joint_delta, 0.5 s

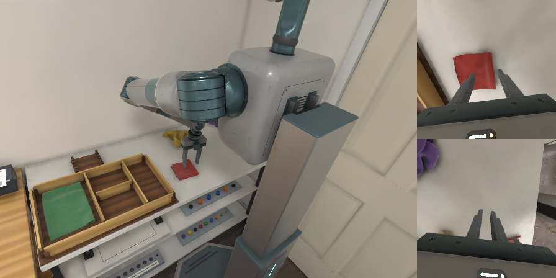R joints 59 45 -79 80 84 -81 -37, 579 -326 121, -22 13 -97, -91 33 26, 22. L joints 72 3 -124 93 66 -60 -86, 446 -37 33, 0 3 -100, -14 -99 -3, 66. Torso joints 928. Base. Camera -319 550 855, 62 -56 -56, -60 -79 12

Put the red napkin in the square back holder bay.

L480488490469490506487497 B500500500
